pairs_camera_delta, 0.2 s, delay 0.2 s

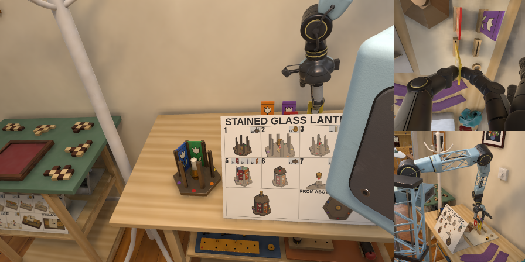R 410 -101 908, 28 72 63, 17 -69 71, 0, tips 0 -12 175, 30 113 166, 0 9 177, -30 112 167. Camera 680, -13 -79 -60

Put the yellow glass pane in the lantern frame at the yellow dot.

position x=-57 y=-39 z=-49 rotation rx=+0.9 ry=+5.7 rz=+3.9 thumb thumb_x=+0 thumb_y=+10 thumb_z=-4 index index_x=+0 index_y=-13 index_z=+8 middle middle_x=+0 middle_y=-16 middle_z=-8 ring ring_x=+0 ring_y=-12 ring_z=+7
